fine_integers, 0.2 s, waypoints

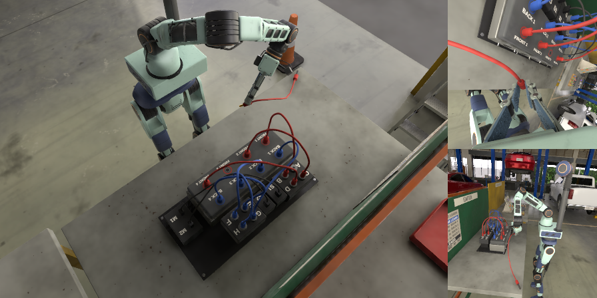R 346 184 229, 10 -65 -75, 56 -59 59, 16. Base. Camera 881 -370 1161, -39 31 -87, 63 78 -1
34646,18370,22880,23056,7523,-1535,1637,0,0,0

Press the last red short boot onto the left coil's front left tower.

37947,20841,23880,23930,4534,-19,813,-50,17,2
